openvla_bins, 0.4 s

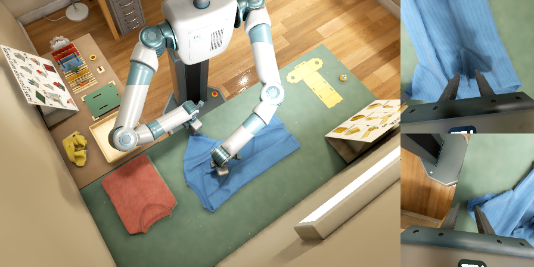R -51 -20 1508, -1 35 94, 68 69 -25, 45. L 90 186 1415, -1 35 94, 29 90 -33, 46. Base. Camera 1452, 1 -35 -94

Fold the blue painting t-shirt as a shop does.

129 127 128 128 128 128 89 130 128 128 128 128 128 92 128 128 128
